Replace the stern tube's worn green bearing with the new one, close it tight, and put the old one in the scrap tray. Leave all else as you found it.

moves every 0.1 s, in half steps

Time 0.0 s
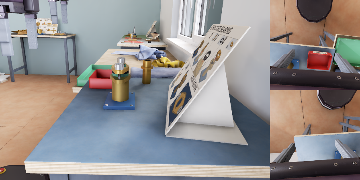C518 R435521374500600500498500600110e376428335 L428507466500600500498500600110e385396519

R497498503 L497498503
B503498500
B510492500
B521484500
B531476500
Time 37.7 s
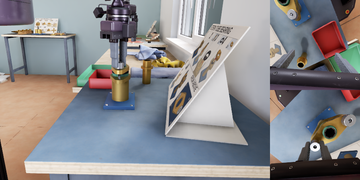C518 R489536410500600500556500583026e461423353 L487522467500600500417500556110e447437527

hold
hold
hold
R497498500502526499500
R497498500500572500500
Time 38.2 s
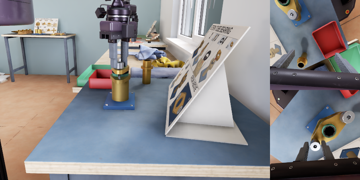C518 R489536409500600500563500578034e461424353 L487522467500600500417500556110e447437527

R496498498500604500500
R499498498499614498500
R499498498500614500500
R499498498500614500500
R499500498500614500500
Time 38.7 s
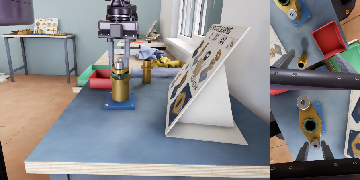C518 R489536409500600500597500474034e465432347 L487522467500600500417500556110e447437527

R497500500500614500500e509526492
R497500500500614500500
R499498498499614498500
R497498497500614500500
R497498497500614500500e506524495
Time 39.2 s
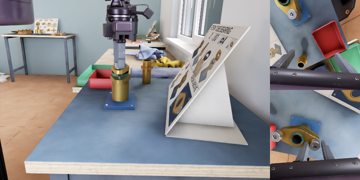C518 R489536409500600500521500402034e467440344 L487522467500600500417500556110e447437527

R497500497500612500500e503508500
R497500500500612500500e502500506
R497498500500614500500e503506503
R497498500500614500500e501500504
R499500498500614500500
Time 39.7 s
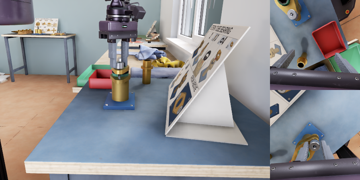C518 R489536409500600500431500428034e467441343 L487522467500600500417500556110e447437527

R499498498500614500500e501498507
R497500497498614501500
R497498500500614500500e501500504
R497500500500614500500e501498504
R496498498500614500500e501500504
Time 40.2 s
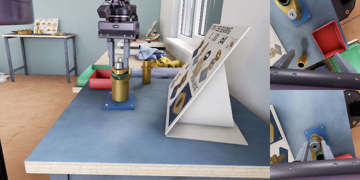C518 R489536409500600500408500538034e467441344 L487522467500600500417500556110e447437527

R499498498500614500500e501500504
R499498498500614500500
R499500498500588500466e504514499
R497500497500542500500
hold
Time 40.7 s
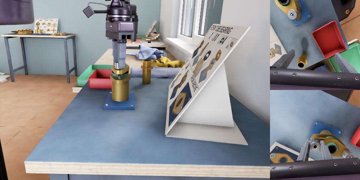C518 R489536409500600500457500590029e467442343 L487522467500600500417500556110e447437527

hold
hold
hold
R497498497500474500500
R497498497500428500500
R497498497500396500500e496478511
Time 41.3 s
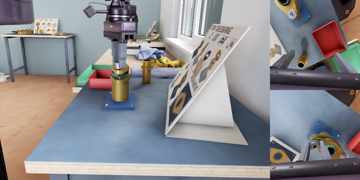C518 R489536409500600500443500582026e467441343 L487522467500600500417500556110e447437527

R497498497500386500500
R497498497500386500500e494474515
R496498498500386500500
R496498498500386500500
R496498498500386500500e493474516
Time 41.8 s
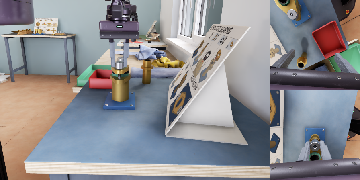C518 R489536409500600500402500478026e465434346 L487522467500600500417500556110e447437527

R496498498500386500500
R496498498500386500500e491472520
R496498498500386500500
R496498498500386500500
R496496498500386500500e489472522
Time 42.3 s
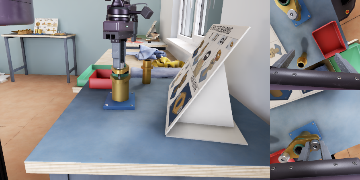C518 R489536409500600500474500403026e463427351 L487522467500600500417500556110e447437527

R496496498500386500500e495486512
R496496498500386500500
R496496498500386500500e501500502
R495496497500386500500e503506497
R495494497500386500500e501500502
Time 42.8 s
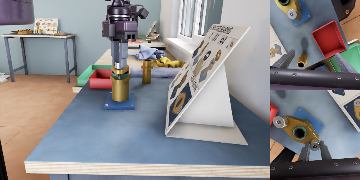C518 R489536410500600500566500425026e461424352 L487522467500600500417500556110e447437527

R496494495500386500500e501502502
R496494495500386500500e500500503
R497494497500386500500e501502502
R497494497500386500500e501502502
R497496497500388500500e503502503
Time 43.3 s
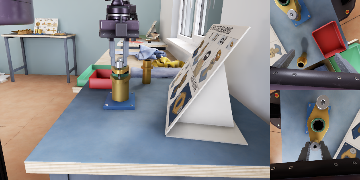C518 R489536409500600500594500535026e461424352 L487522467500600500417500556110e447437527

R497498497500386500500
R497498497500412500500
R497498497500458500500
hold
hold
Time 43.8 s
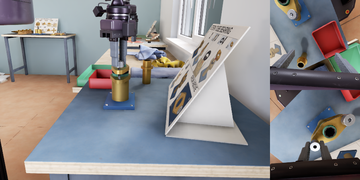C518 R489535409500600500556500583026e460421354 L487522467500600500417500556110e447437527

R499488498
R497476497 L497496497
R492464491500506500500 L498488488500504500500e504488489
R488462482500512500500 L500482474500510500460e506470476
R473476455500522500500 L501488445500516500460e519454448
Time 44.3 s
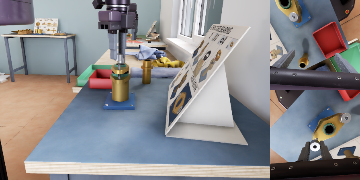C518 R488529408500600500560500580026e457418351 L487520465500600500419500559110e447434524

R460498429500530500500e485510429 L504500417502522499460e531448422
R455530420500530500500e500546412 L505514402502524499500e542470413
R457554424500528500500e510576411 L505526400500524500460e546496418
R464574434498524501500e512580430 L504538417497522500460
R469584450500520500500e511582447 L503540438497520500472
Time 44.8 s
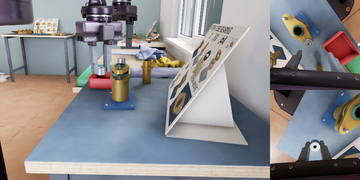C518 R478539388500600500579500562026e456431329 L489525441500600500434499575070e458428503

R475592466500518500500e513582463 L500532466499514498500
R482594476499516498500e515590474 L497522487499508498500
R487586485499512498500e512592480 L497510497499504498500
R491572492500510500500e509574492 L497502500500502500500
R495552497
